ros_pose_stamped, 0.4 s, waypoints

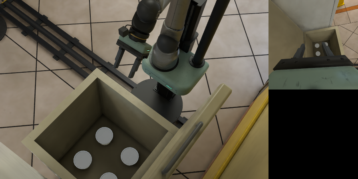R 460 50 1381, 66 9 -75, -2 -99 -14, 60. Camera 876 381 2284, -37 -25 -89, -62 78 4
pose: {position: {x: 0.4604, y: 0.0498, z: 1.3810}, orientation: {x: -0.934, y: 0.034, z: -0.351, w: 0.060}}
gripper: {position: 0.0600}

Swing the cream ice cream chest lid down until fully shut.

pose: {position: {x: 0.4767, y: 0.1819, z: 1.4506}, orientation: {x: -0.900, y: 0.037, z: -0.428, w: 0.076}}
gripper: {position: 0.0700}
